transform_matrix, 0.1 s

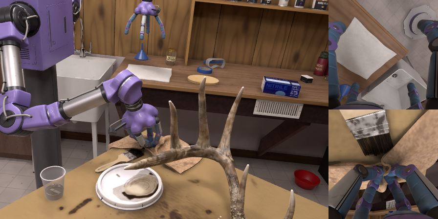R 603 -357 23, 31 27 -91, 3 96 29, 3, tips 0 -8 177, 13 8 177, 2 14 180, -13 -1 180. L 444 406 297, 0 0 -100, 0 -100 0, 195, tips 0 110 179, 110 0 179, 0 -110 179, -110 0 179. Camera 698 -1289 583, -5 91 -41, 99 10 9
right matrix: -0.950 0.034 0.309 0.603 0.121 0.956 0.267 -0.357 -0.286 0.291 -0.913 0.023; gripper: 0.003; thumb: 0.000 -0.008 0.177; index: 0.013 0.008 0.177; middle: 0.002 0.014 0.180; ring: -0.013 -0.001 0.180
left matrix: 1.000 0.000 0.000 0.444 0.000 -1.000 0.001 0.406 0.000 -0.001 -1.000 0.297; gripper: 0.195; thumb: 0.000 0.110 0.179; index: 0.110 0.000 0.179; middle: 0.000 -0.110 0.179; ring: -0.110 0.000 0.179

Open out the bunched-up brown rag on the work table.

right matrix: -0.950 0.035 0.310 0.603 0.122 0.956 0.267 -0.356 -0.287 0.291 -0.912 0.022; gripper: 0.000; thumb: 0.000 0.014 0.162; index: -0.020 0.001 0.153; middle: 0.000 -0.023 0.152; ring: 0.025 0.000 0.151
